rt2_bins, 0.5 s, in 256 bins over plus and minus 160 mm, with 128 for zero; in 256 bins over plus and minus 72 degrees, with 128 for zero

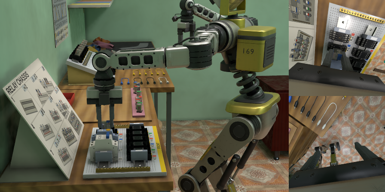R 384 -242 204, 0 0 -100, 0 -100 0, 110. L 196 647 79, 0 0 -100, -80 -61 0, 27. Base. Camera -574 1546 515, 54 -79 -28, -83 -56 -1

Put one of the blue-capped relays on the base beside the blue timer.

0 128 128 128 128 128 128 0 129 128 121 127 128 128 255 128 128 128
